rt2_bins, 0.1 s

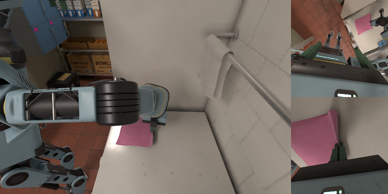R 479 -399 23, -3 5 -100, 63 -78 -6, 2. L 322 -46 561, 0 -1 -100, 1 -100 1, 110. Camera 141 -718 633, 51 57 -64, 74 -68 -1

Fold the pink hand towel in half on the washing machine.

0 127 129 135 127 128 129 255 128 128 128 128 128 128 0
